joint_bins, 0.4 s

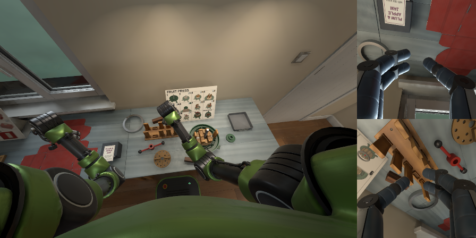R joints -32 13 100 -26 -87 -121, 528 31 219, 0 19 -98, -88 47 9, 20, tips 0 -19 145, 12 18 147, -12 18 146. L joints 42 12 118 -25 -96 -135, 417 564 314, 18 1 -98, -7 100 0, 20, tips 0 19 146, 12 -18 147, -12 -17 146. Torso joints 740. Base. Head -6 59. Camera 101 -5 950, 51 -5 -86, -10 -99 0

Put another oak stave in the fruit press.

110 166 62 139 165 105 40 128 128 128 128 128 128 128 128 128 128 128 128 128 128 128 39 128 128 128 128 128 128 128 128 128 128 128 128 128 128 128
